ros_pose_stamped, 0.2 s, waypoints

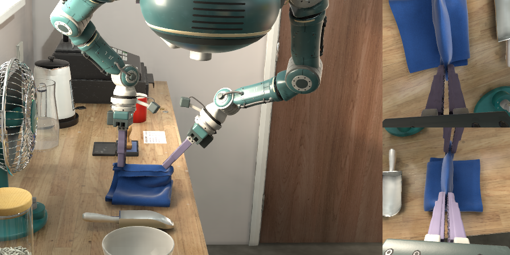R 227 57 100, 0 65 -76, 97 -17 -15, 4. L 248 177 94, -17 3 -98, -97 18 17, 6. Camera -1272 170 697, 94 -11 -31, -10 -99 5
right_pose: {position: {x: 0.2271, y: 0.0566, z: 0.0995}, orientation: {x: -0.734, y: -0.583, z: -0.215, w: 0.275}}
right_gripper: {position: 0.0038}
left_pose: {position: {x: 0.2485, y: 0.1772, z: 0.0944}, orientation: {x: 0.639, y: -0.764, z: -0.066, w: 0.058}}
left_gripper: {position: 0.0056}

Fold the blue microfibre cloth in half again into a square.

right_pose: {position: {x: 0.2427, y: 0.0544, z: 0.0786}, orientation: {x: -0.730, y: -0.591, z: -0.232, w: 0.254}}
right_gripper: {position: 0.0004}
left_pose: {position: {x: 0.2650, y: 0.1756, z: 0.0744}, orientation: {x: 0.640, y: -0.765, z: -0.057, w: 0.049}}
left_gripper: {position: 0.0000}
